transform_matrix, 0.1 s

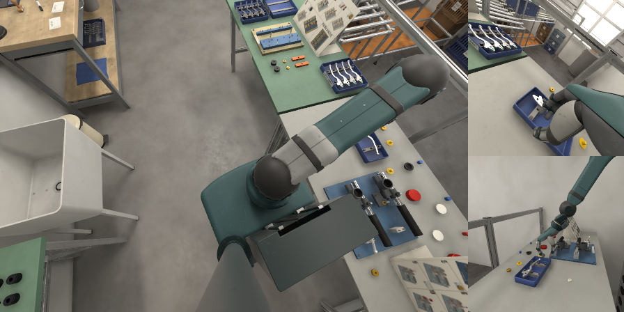R 148 -619 140, 11 9 -99, -5 -99 -10, 24, tips 15 27 125, 24 66 125, 7 67 125. Base. Head -25 68. Camera -9 148 928, 34 -16 -93, -42 -91 0
matrix: 0.993 -0.047 0.105 0.148 -0.057 -0.994 0.094 -0.619 0.100 -0.100 -0.990 0.140; gripper: 0.024; thumb: 0.015 0.027 0.125; index: 0.024 0.066 0.125; middle: 0.007 0.067 0.125
base: 0.000 0.000 0.000
head: -0.437 1.188

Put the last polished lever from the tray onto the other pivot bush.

matrix: 0.985 -0.106 0.134 0.133 -0.114 -0.992 0.057 -0.669 0.127 -0.071 -0.989 0.129; gripper: 0.025; index: 0.024 0.067 0.125
base: 0.000 0.000 -0.001
